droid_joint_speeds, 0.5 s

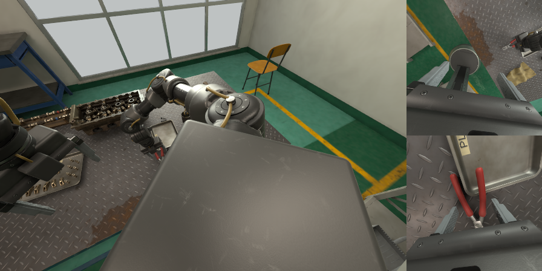R joints 71 40 -109 83 -68 -10 1, 463 -379 31, -13 -11 -99, -73 -66 17, 76. L joints 130 -9 -98 101 -66 36 -155, 379 -76 453, 0 0 -100, 0 -100 0, 110. Torso joints 769. Camera 74 -71 752, 20 -57 -79, -95 -32 0

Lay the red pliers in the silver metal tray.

[-0.02, -0.02, -0.01, -0.03, 0.01, -0.01, -0.01, 0.30, 0.00, 0.00, 0.00, 0.00, 0.00, 0.00, 0.00, 0.00, 0.000]
